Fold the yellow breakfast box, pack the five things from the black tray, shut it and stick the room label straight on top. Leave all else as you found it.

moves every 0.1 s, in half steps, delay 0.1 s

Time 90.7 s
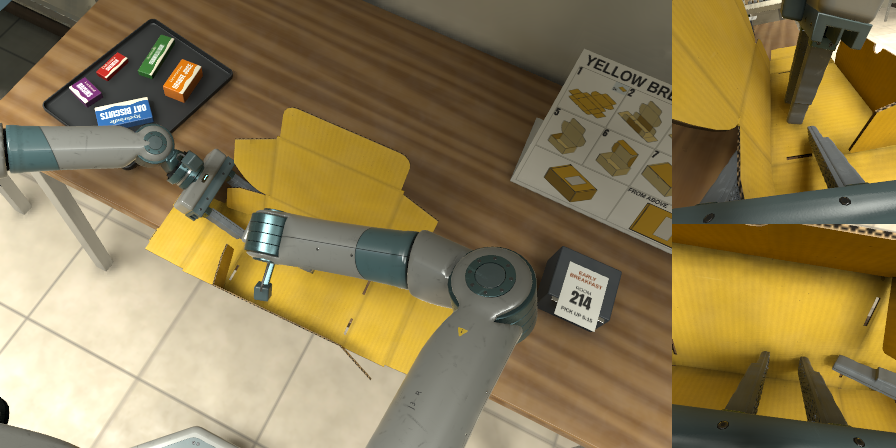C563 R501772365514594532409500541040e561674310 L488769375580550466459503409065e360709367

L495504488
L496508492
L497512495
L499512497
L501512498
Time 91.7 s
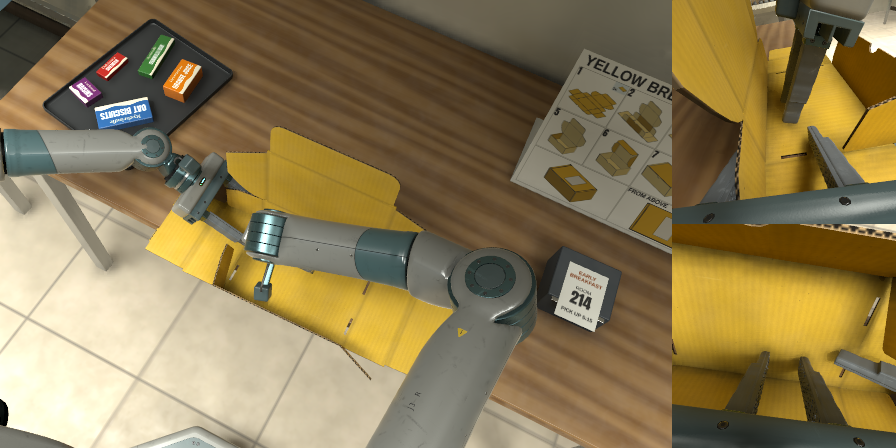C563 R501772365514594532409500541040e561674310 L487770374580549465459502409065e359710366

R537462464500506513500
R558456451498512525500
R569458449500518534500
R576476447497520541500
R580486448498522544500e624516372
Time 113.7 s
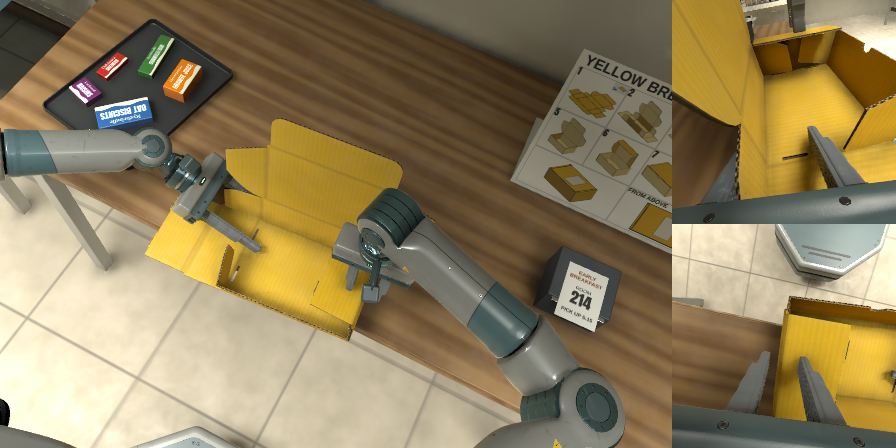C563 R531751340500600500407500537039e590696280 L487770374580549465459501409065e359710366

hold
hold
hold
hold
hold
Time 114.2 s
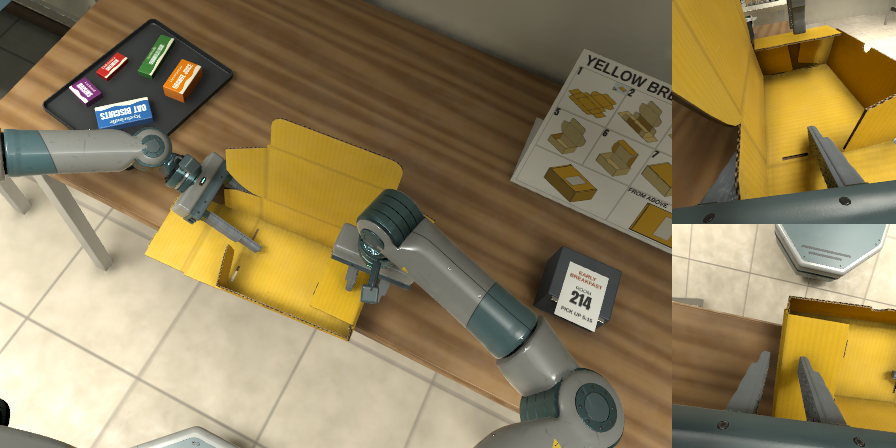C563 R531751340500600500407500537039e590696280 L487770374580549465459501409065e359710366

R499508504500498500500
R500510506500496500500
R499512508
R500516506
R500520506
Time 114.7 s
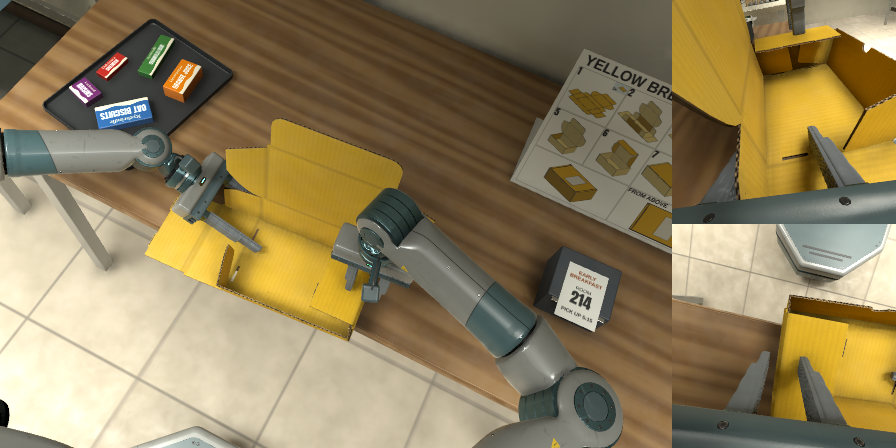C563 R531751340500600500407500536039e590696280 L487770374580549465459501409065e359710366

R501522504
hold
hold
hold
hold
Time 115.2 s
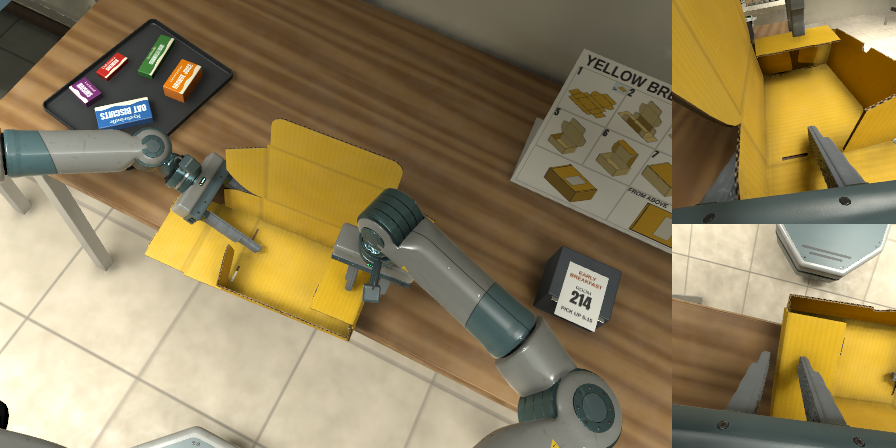C563 R531752341500600500406500535039e590697280 L487770374580549465459501409065e359710366

hold
hold
hold
hold
hold
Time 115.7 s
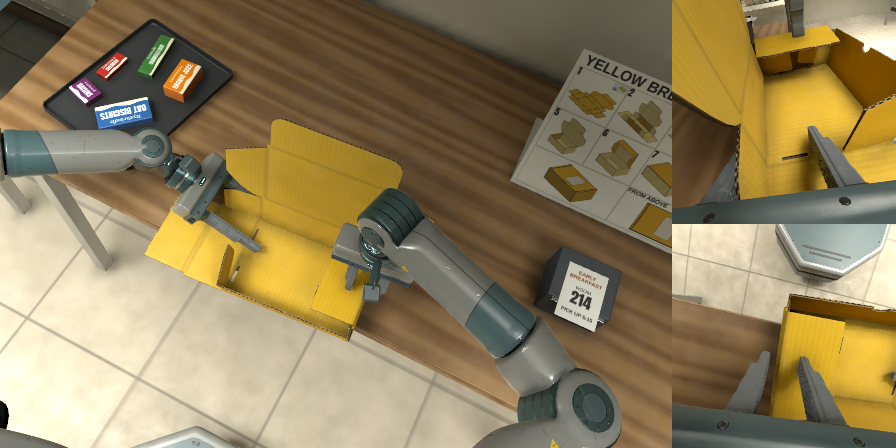C563 R531752341499600500406499535039e590697280 L487770374580549465459501409065e359710366

hold
hold
hold
hold
hold
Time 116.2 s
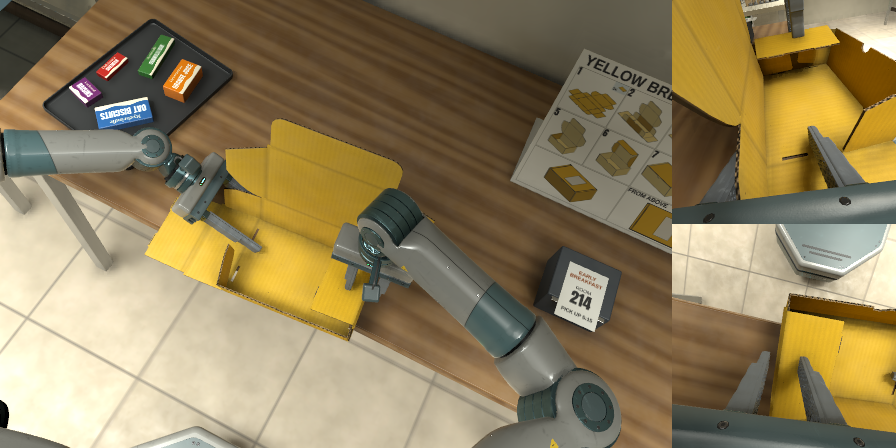C563 R531752341499600500407499535039e590697280 L487770374580549465459502409065e359710366

hold
hold
hold
hold
hold
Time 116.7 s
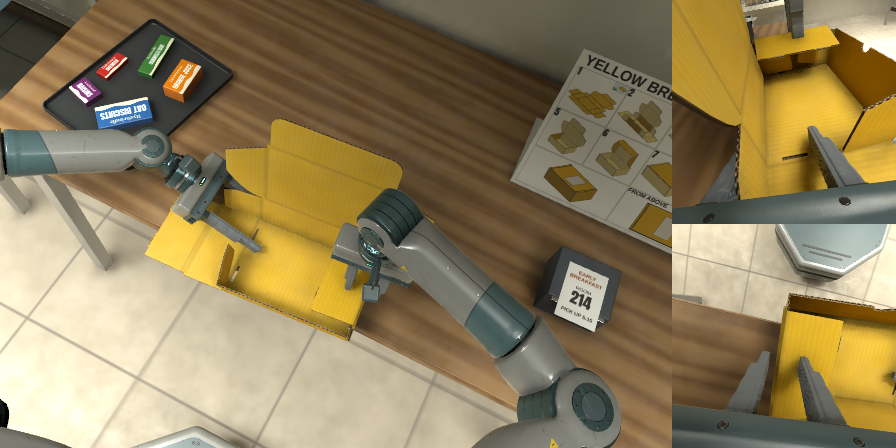C563 R531752341500600500407500536040e590697280 L487770374580549465459502409065e359710366

R504504493501508498537
R509494486501518498500
R506492477501530498500
R500490473500540500500
R493492470500544500500
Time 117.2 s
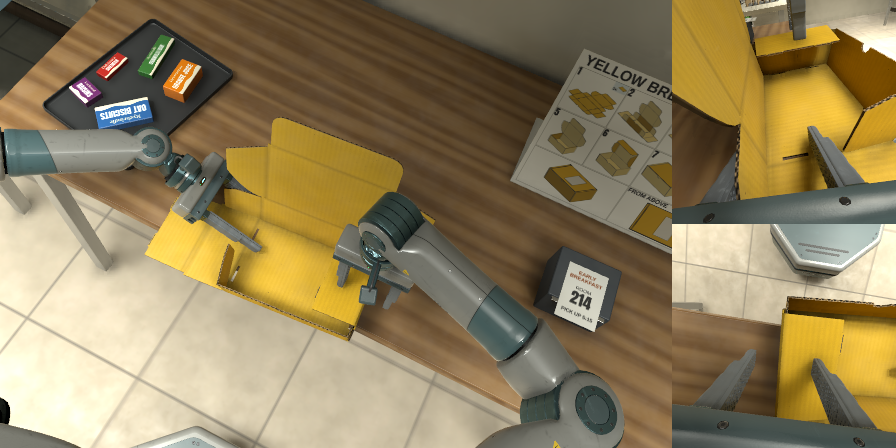C563 R532752339500600501412500547077e591697278 L487770374580549465459501409065e359710366

R490496472498548499500
R488498473498548499500
R487500475498550499500
R487500475500550500500
R485502476500550500500e503492499
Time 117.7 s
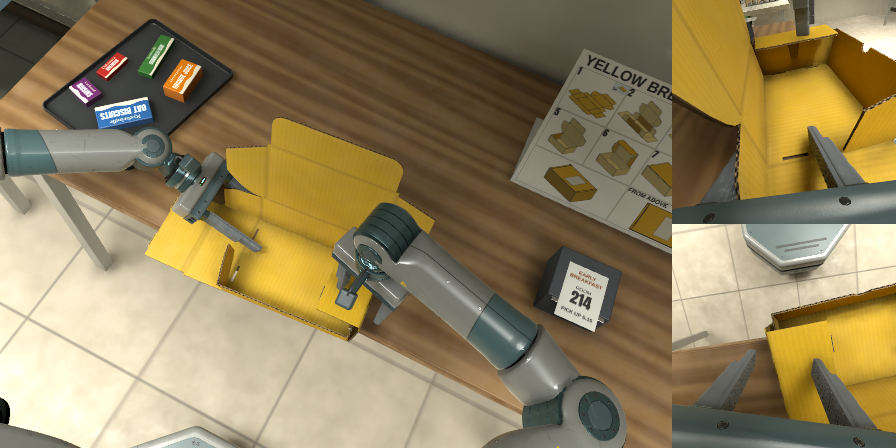C563 R530751335500600500429500570077e591698277 L487770374580549465459501409065e359710366

R482502477500550500500e504478501
R480502479497548501500
R479502481497548501500
R479502481497548501500
R479500481498550499500
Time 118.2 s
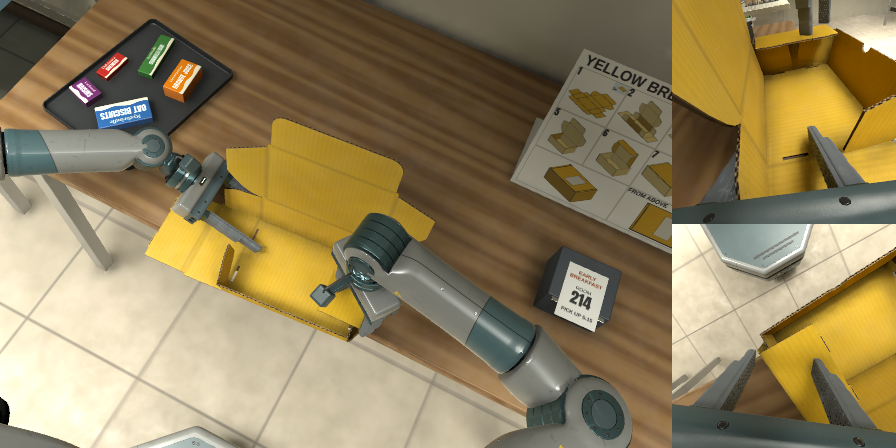C563 R526751331500600500459500591077e592696277 L487770374580549465459501409065e359710366

R479500481498550499500
R478500482498550499500
R478500482499548502500
R478500484499548502500
R477500486499548502500
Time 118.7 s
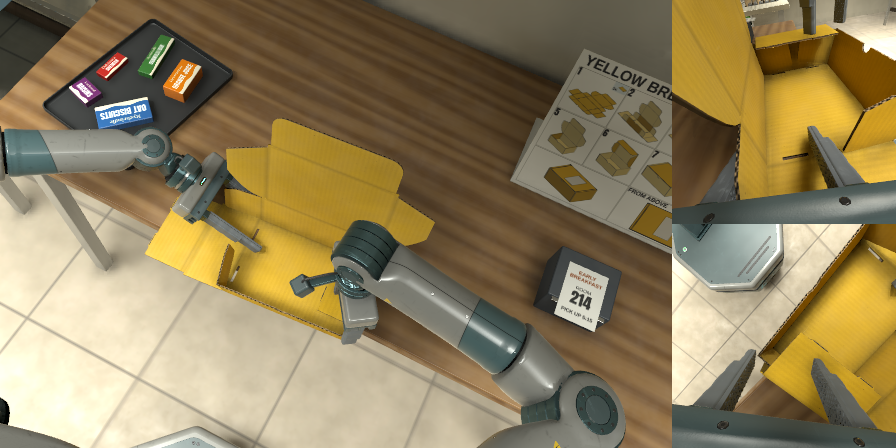C563 R522751328500600500491500600077e590697278 L488770374580549465459501409065e359710366

R477502488498548499500
R477502488500546500500
R484506491512534495500
R492510493524520491500
R499514497535510488500
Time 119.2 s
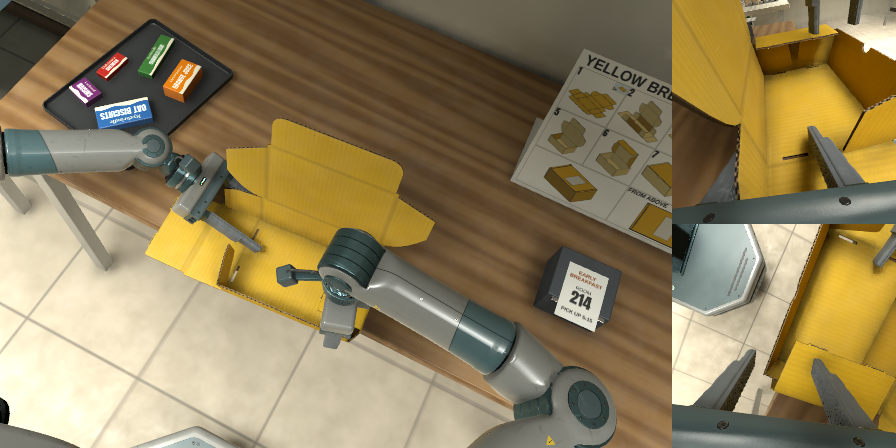C563 R519752326502600505518494598077e589699280 L488770374580549465459501409065e359710366

R501514498538504487500
R501510498528500490500e506508489
hold
hold
R500502500
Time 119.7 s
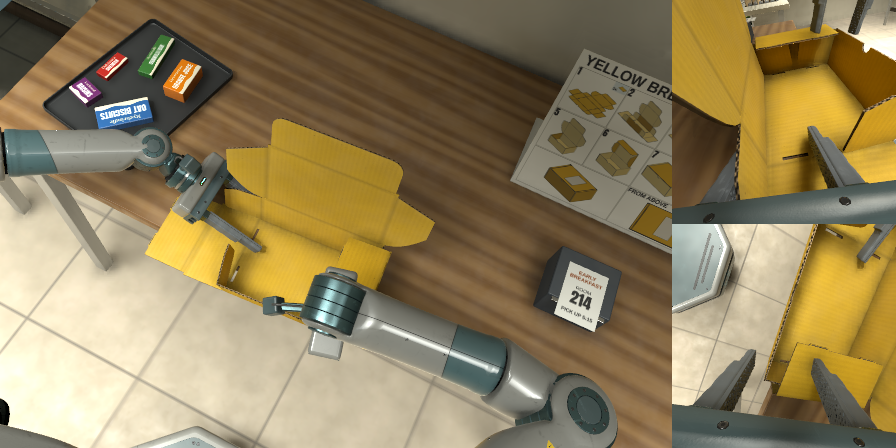C563 R519753326509597522518477595077e590700278 L488770374580549465459501409065e359710366

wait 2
R502500507
R502500513
R503502522
R501504528
R503504530
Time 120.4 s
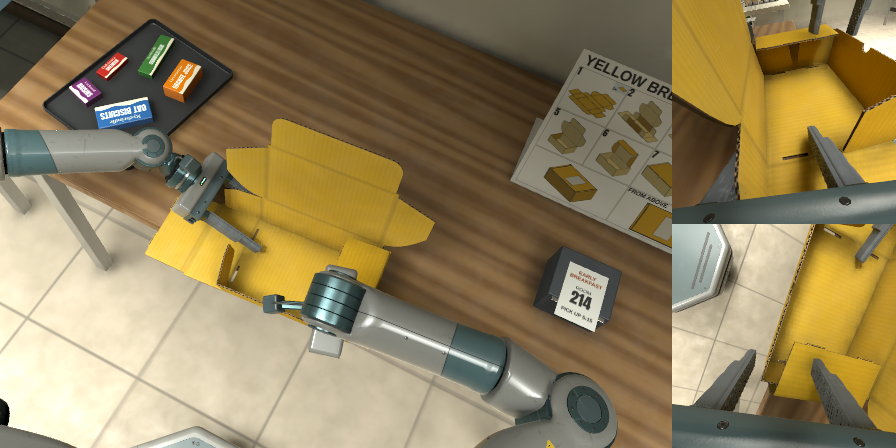C563 R519754328509597522518477596076e589700279 L488770374580549465459501409065e359710366

R503506530
R503508528
R504508527
R503508522
R501506517
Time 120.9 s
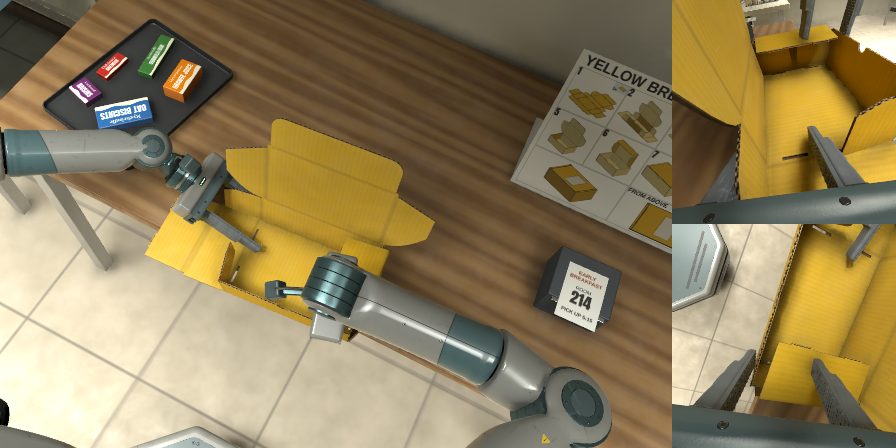C563 R519755333509597522518477596077e588700280 L487770374580549465459501409065e359710366

R501504511
hold
hold
hold
R498504499494506504500
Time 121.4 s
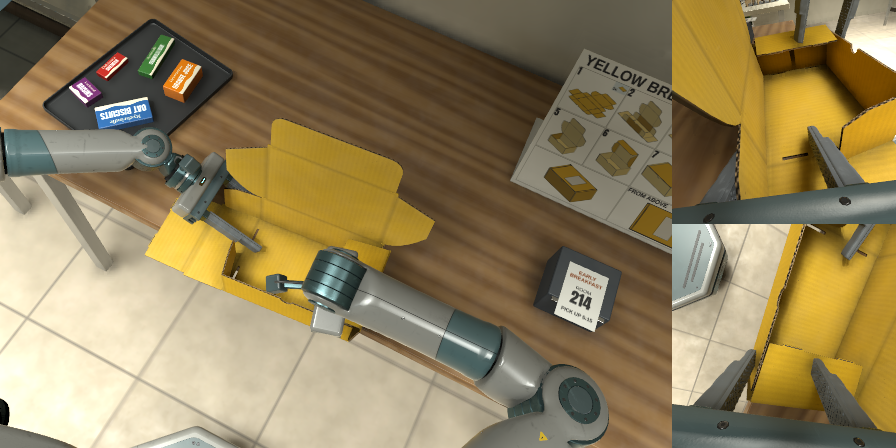C563 R519755335509597522518477596077e588701281 L487770374580549465459501409065e359710366

R498506499487512508500
R498508499482516511500
R498510499477518512500
R498512499477520512500
R498514499477520512500
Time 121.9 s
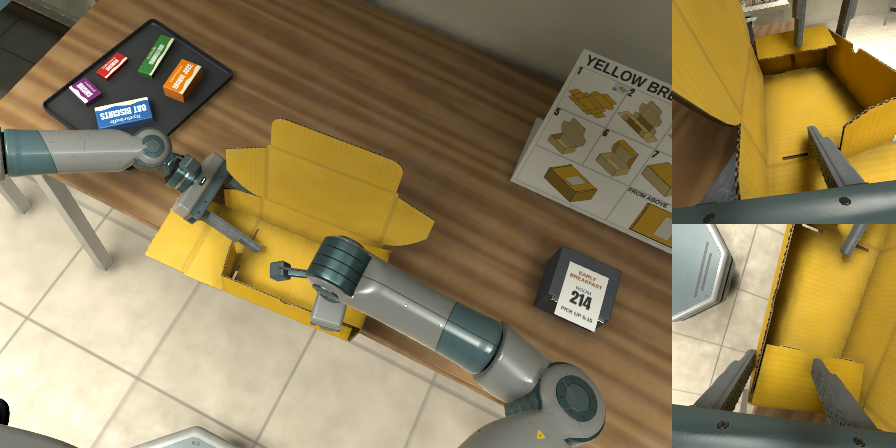C563 R519756335506599514525485596077e587701282 L487770374580549465459501409065e359710366

R501516498480516508500
R503516497483512507500
R503514497
hold
hold
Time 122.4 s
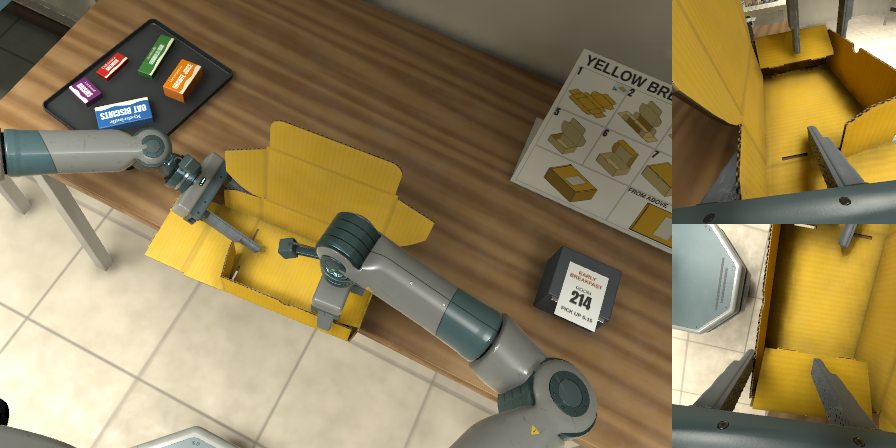C563 R519758336500600501535499594077e585702284 L487770374580549465459502409065e359710366

hold
R503506497
hold
hold
R506510496
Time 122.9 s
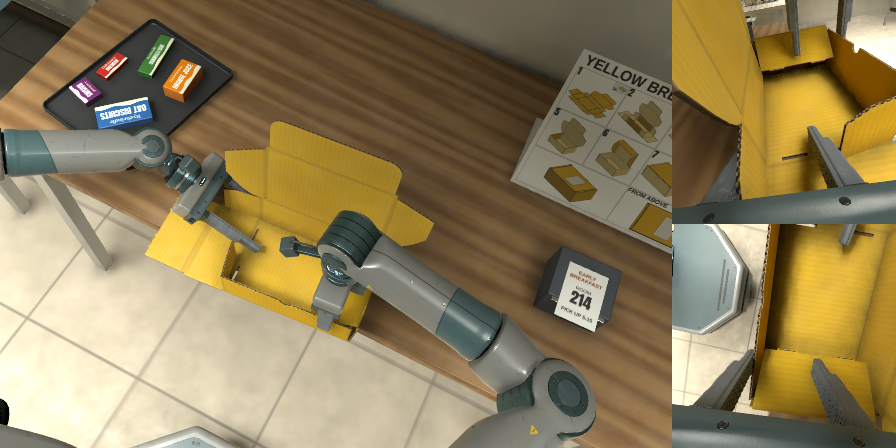C563 R519759336500600500536500593077e585703284 L487770374580549465459501409065e359710366

R508518494
R513524494
R515526492
R515522494
R513518494
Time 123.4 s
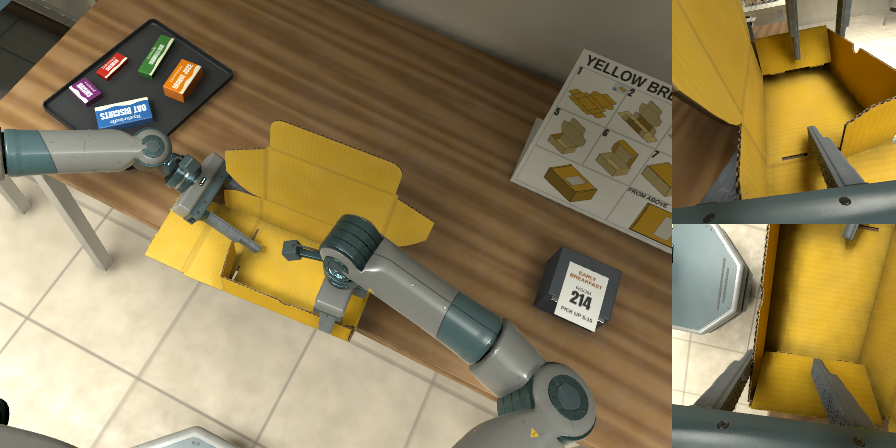C563 R520762335500600500536500593077e586705282 L487770374580549465459501409065e359710366

R510512495
hold
hold
hold
hold
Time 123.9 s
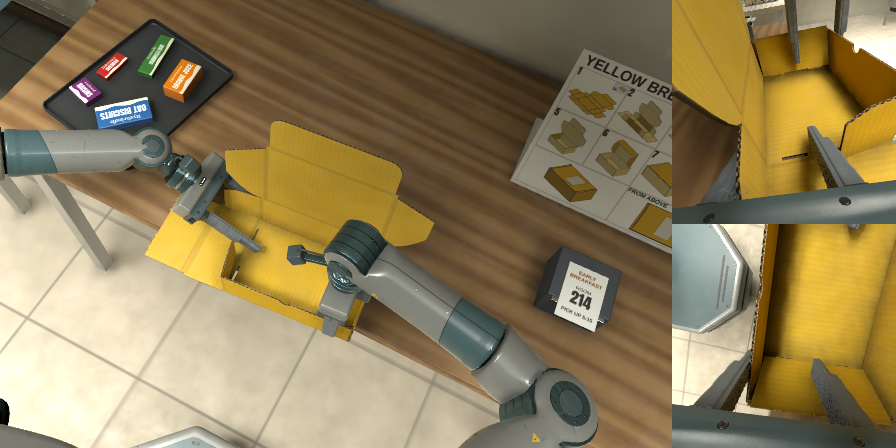C563 R521764334500600500536500593077e587706281 L487770374580549465459501409065e359710366

R505506497
R510510495
R513516494
R515516492
R517516493
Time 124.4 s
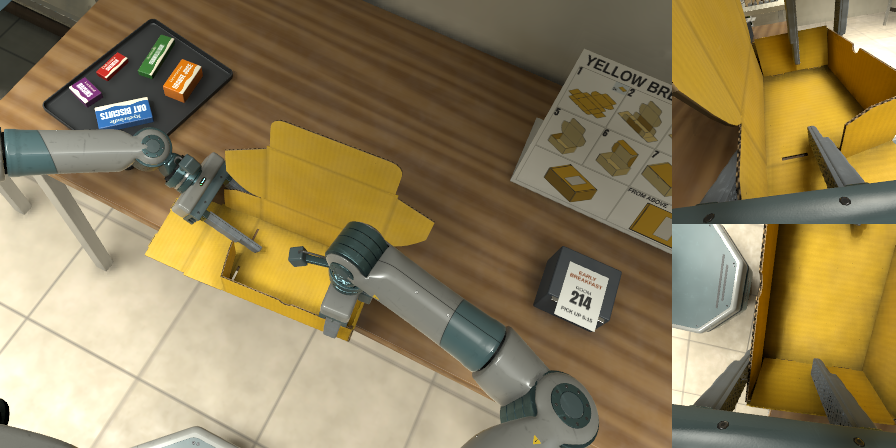C563 R522766334500600500535500594077e587706279 L487770374580549465459501409065e359710366

R518516491
R517514493
R517510493
hold
hold
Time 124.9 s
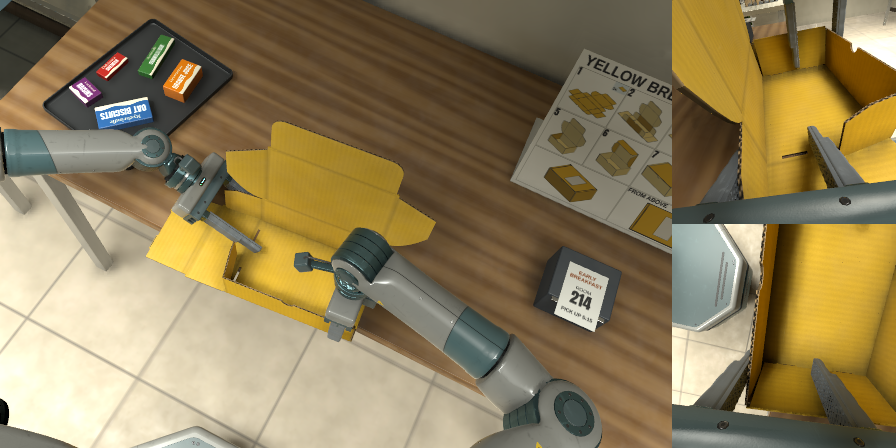C563 R524768333499600500535500594077e589707277 L487770374580549465459501409065e359710366

R508502496
hold
R505502497
hold
hold
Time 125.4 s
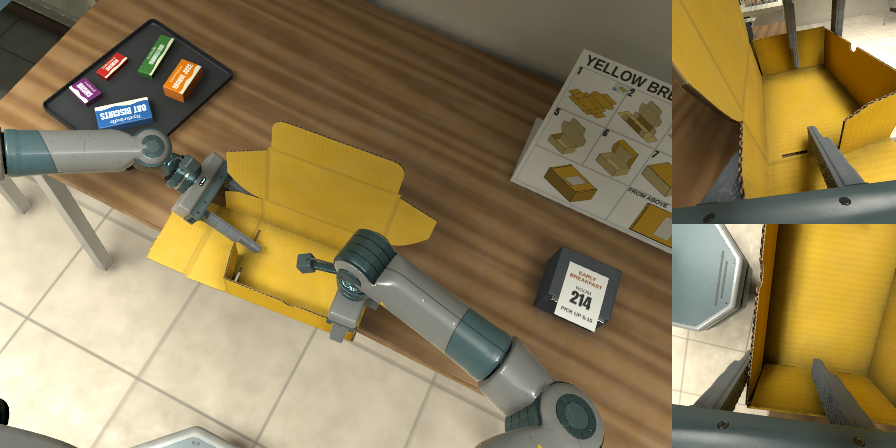C563 R525768333500600500535500594076e589707277 L487770374580549465459501409065e359710366

hold
hold
hold
hold
hold
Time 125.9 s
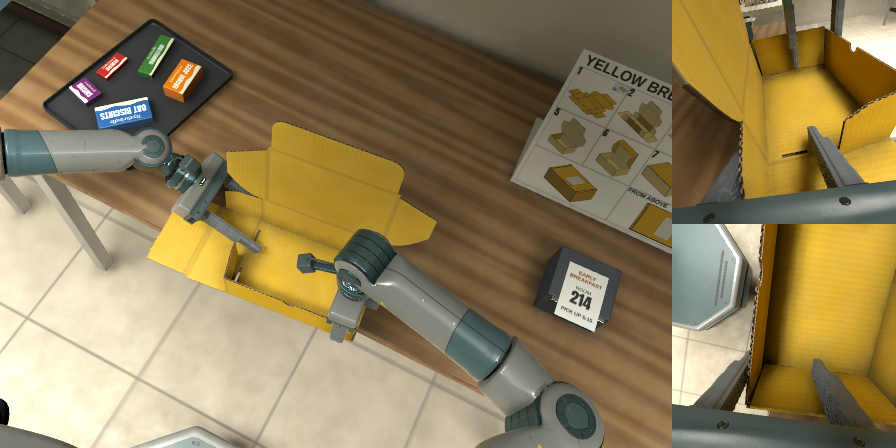C563 R525768333500600500535500594077e589707277 L487770374580549465459501409065e359710366

R505500497
R508502496
R510502495
R512504495
R512506495
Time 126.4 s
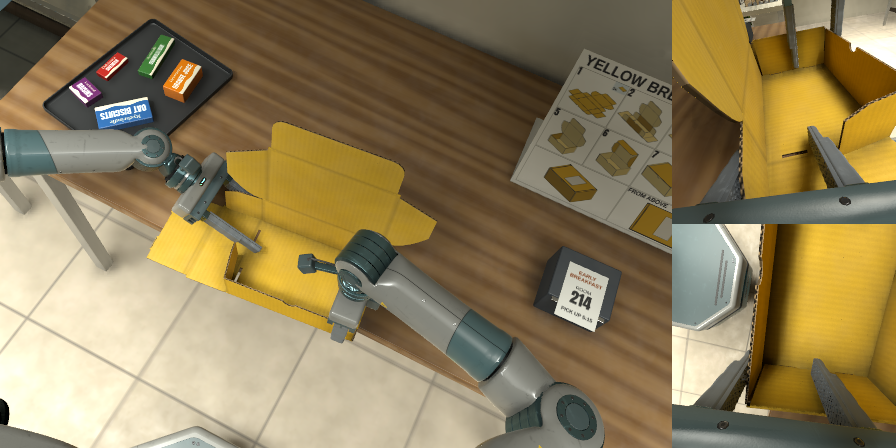C563 R526769333500600500535500594077e589707276 L487770374580549465459501409065e359710366

R512508495
hold
hold
hold
hold
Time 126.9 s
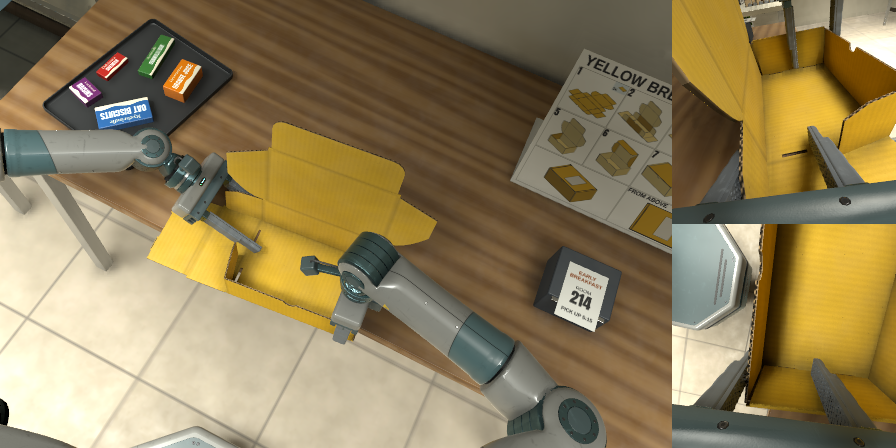C563 R527769333500600500535500594076e590708275 L487770374580549465459502409065e359710366

hold
R505500497
hold
hold
hold
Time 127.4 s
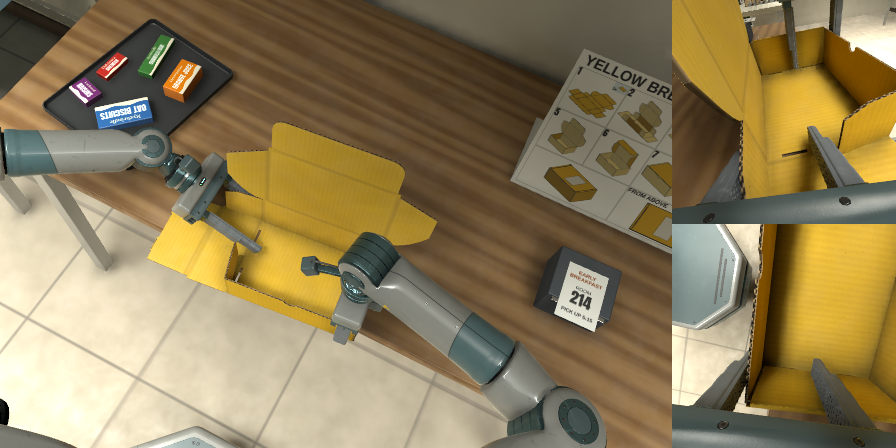C563 R527770333500600500535500594076e590708275 L487770374580549465459501409065e359710366

hold
R506502496
R508504494
R508506494
R508508494
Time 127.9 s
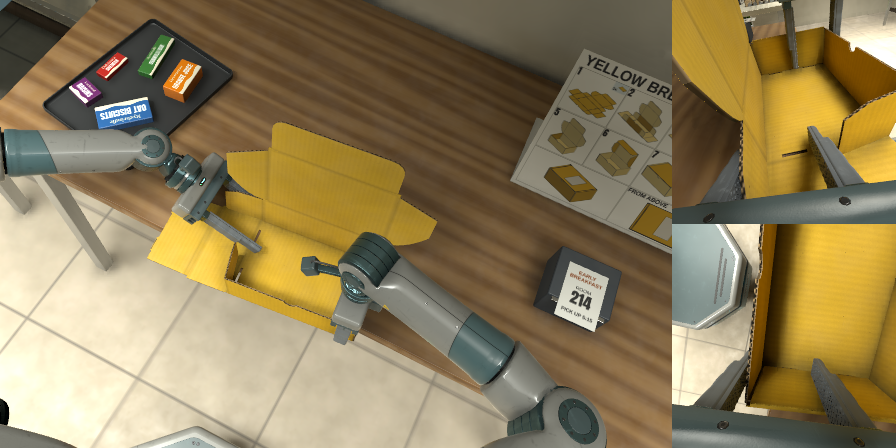C563 R527770333500600500535500594077e590708275 L487770374580549465459501409065e359710366

R508510494
hold
hold
hold
hold
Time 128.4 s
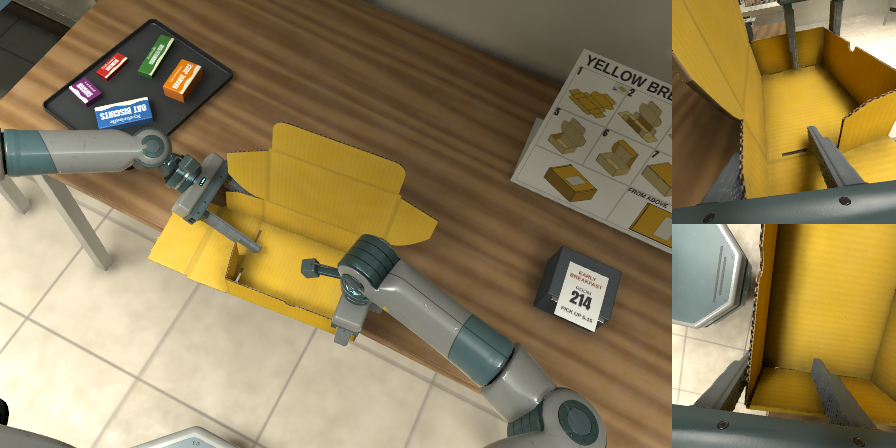C563 R527771332500600500535499594077e590708275 L487770374580549465459501409065e359710366

R509502492497488501500
R512502489497470501500
R513502487497458501500
R513502485500450500500
R513502487500448500500
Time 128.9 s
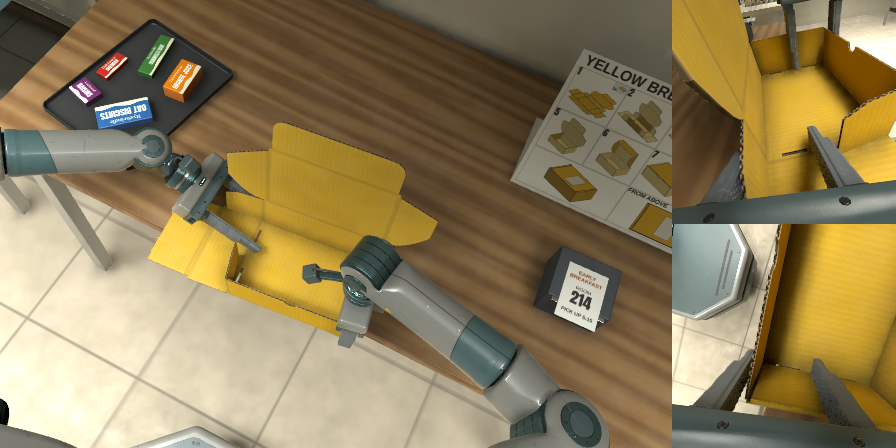C563 R529771331500600500520500598077e591707273 L487770374580549465459501409065e359710366

R516500488500446500500
R518500491498446499500
R520498492498446499500
R519500494498446499500
R520500498500446500500
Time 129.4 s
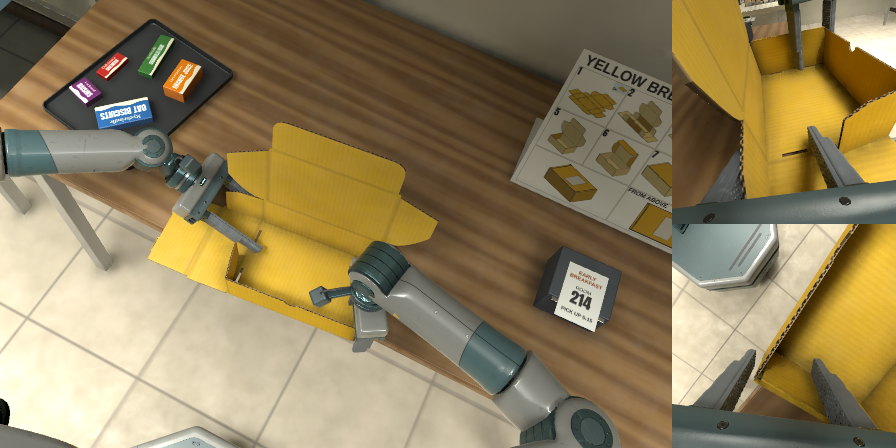C563 R532771330500600500484500599077e593705271 L488770374580549465459501409065e359710366

R519500500500446500500
R520500502500446500500
R522500505500446500500
R523500507500446500500
R520500509500446500500
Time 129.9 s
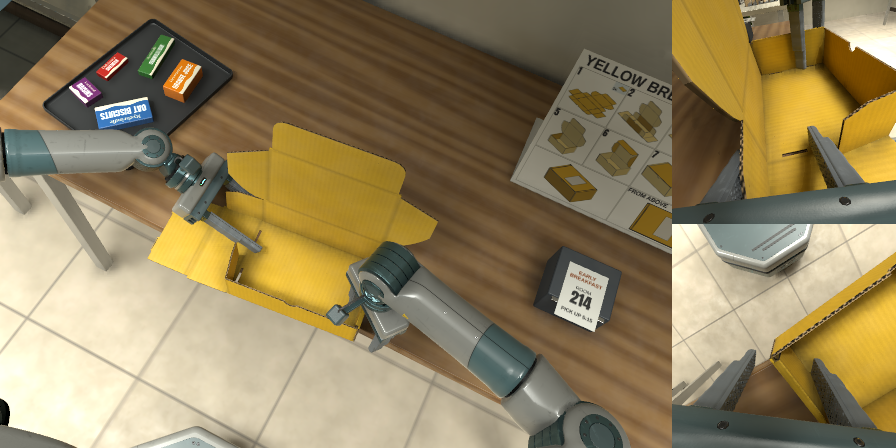C563 R535771330500600500453500588077e594703269 L488770374580549465459502409065e359710366

R520500511501446498500
R520500511501448498500
R519498512501448498500
R519498512500446500500
R517498514500446500500
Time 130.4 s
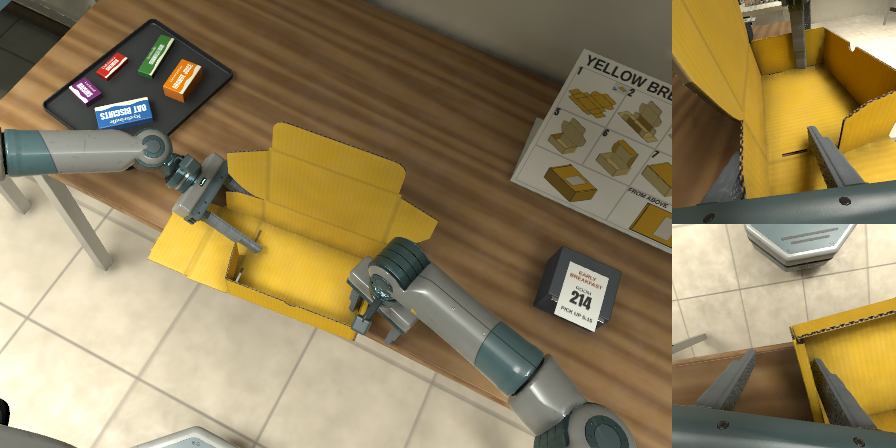C563 R539771332500600500423500563077e595701269 L488770374580549465459502409065e359710366

R517498514500446500500
R516498516501450498500
R511498510501462498500
hold
hold
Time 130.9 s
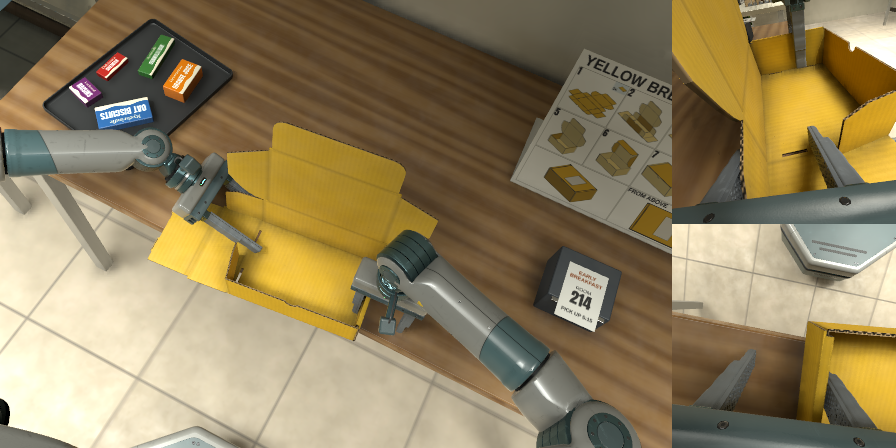C563 R541771335500600500406500535077e595699269 L488770374580549465459501409065e359710366

hold
hold
hold
R497498501500500500497
R492498504500500500496
R490498505
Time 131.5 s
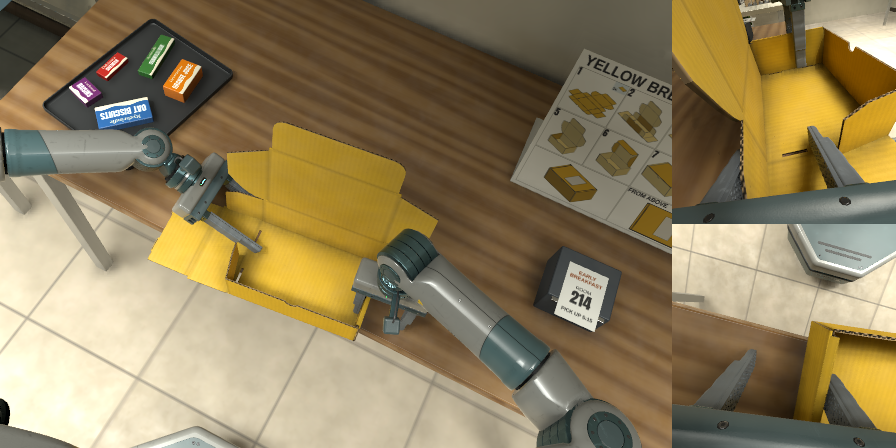C563 R541771336500600500406500533073e595699270 L488770374580549465459501409065e359710366

R488496505500500500497
R487496506
R485496506500500500497
hold
R493498502500500500497
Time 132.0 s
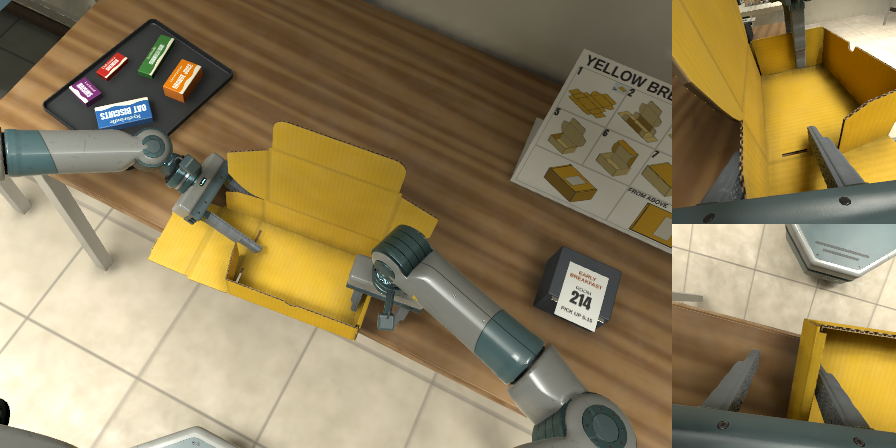C563 R539771337500600500406500533068e594699272 L488770374580549465459501409065e359710366

hold
R498500499500500500497
hold
R501500498500500500497
hold
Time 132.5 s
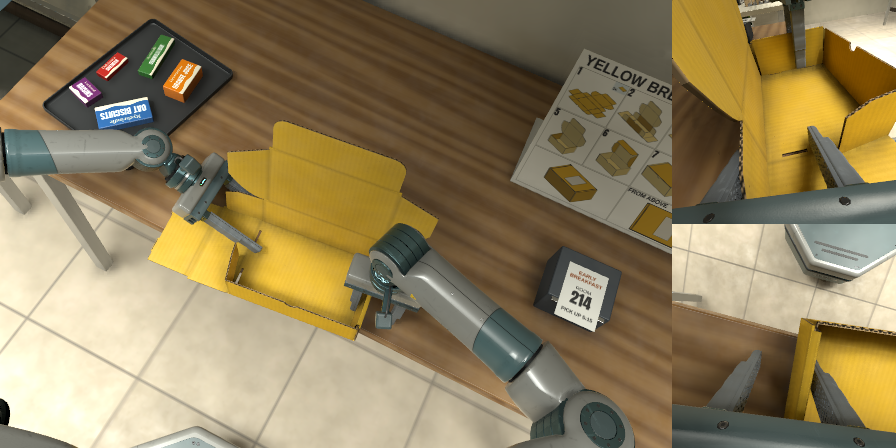C563 R538771337500600500406500533059e594699272 L488770374580549465459501409065e359710366

R501500498500500500497
hold
R501500498500500500497
hold
R503498499501500498497
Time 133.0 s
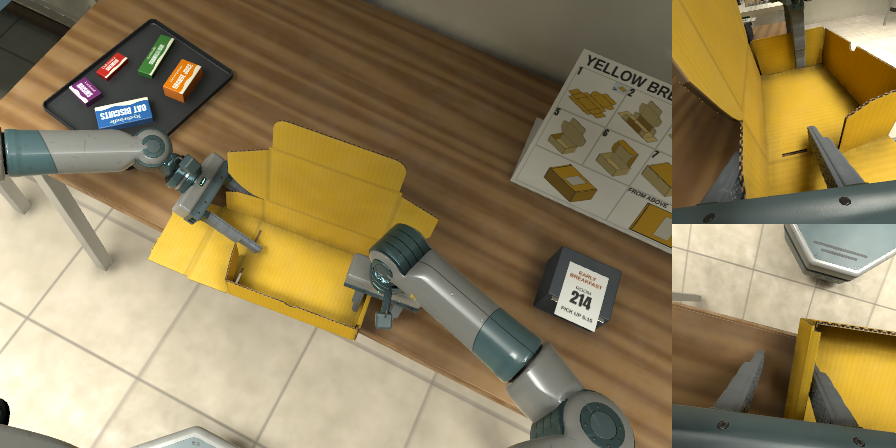C563 R538771337500600500406500533054e594699272 L488770374580549465459501409065e359710366

hold
R503498499501500498497
hold
hold
hold
